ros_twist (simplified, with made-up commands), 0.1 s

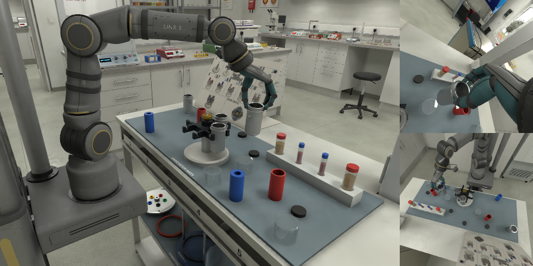R 462 -214 226, 0 0 -100, 85 -52 0, 37, tips 13 13 105, 18 62 105, 3 64 106. Base. Camera -64 -711 462, 51 75 -42, 83 -56 1

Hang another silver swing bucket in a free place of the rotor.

twist: {linear: {x: -0.043, y: 0.209, z: 0.052}, angular: {x: -0.03, y: -0.07, z: -0.16}}
gripper: {position: 0.022}
thumb: {thumb_x: 0.000, thumb_y: 0.000, thumb_z: 0.000}
index: {index_x: 0.000, index_y: 0.000, index_z: 0.000}
middle: {middle_x: 0.000, middle_y: 0.000, middle_z: 0.000}
cmd_vel: {linear: {x: 0.000, y: 0.000}, angular: {z: 0.00}}
